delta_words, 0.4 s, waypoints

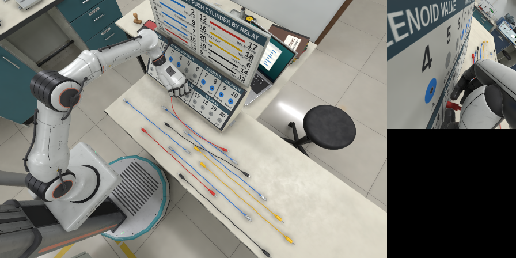R -122 826 536, -4 100 -5, 74 0 -67, 10, tips 24 45 155, 25 89 157, 9 63 103, -14 58 92, -31 55 84. Base. Camera 892, -4 93 36, 100 5 0

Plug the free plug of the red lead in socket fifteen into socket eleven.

R right 1 up 30 away 1 close 1t500500500i500499500m500500501r500500501l501501499 B500500500
